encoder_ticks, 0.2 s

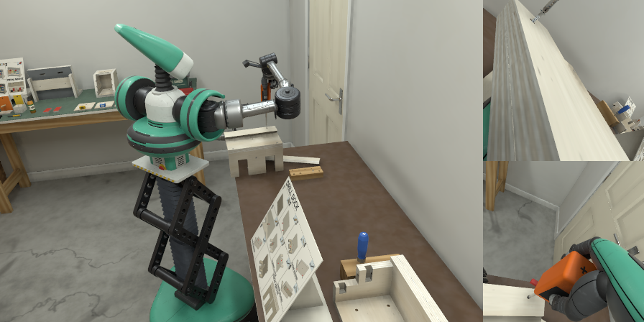R joints 95 51 -78 103 -97 68 -151, 519 -113 344, -5 9 -99, 89 45 0, 36, tips 14 22 124, 23 73 125, 6 72 125, -10 43 56, -22 42 51. L joints 34 11 -51 59 128 -64 -17, 391 -126 105, -71 -70 -4, -70 71 -2, 13, tips 13 -30 124, 21 -57 125, 4 -57 125, -13 -57 121, -28 -55 109. Torso joints 354. Base. Camera -924 -1190 971, 66 58 -48, 63 -78 -8
3130,2625,1162,3219,950,2822,331,36,14,22,124,23,73,125,6,72,125,-10,43,56,-22,42,51,2438,2168,1469,2716,3499,1322,1850,13,13,-30,124,21,-57,125,4,-57,125,-13,-57,121,-28,-55,109,354,0,0,2048

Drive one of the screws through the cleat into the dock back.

3131,2626,1163,3221,951,2825,331,21,17,56,112,21,57,121,6,54,119,-10,43,56,-21,41,51,2440,2174,1464,2728,3492,1331,1861,0,15,-66,108,20,-42,119,4,-48,120,-12,-51,120,-26,-50,107,354,0,0,2048
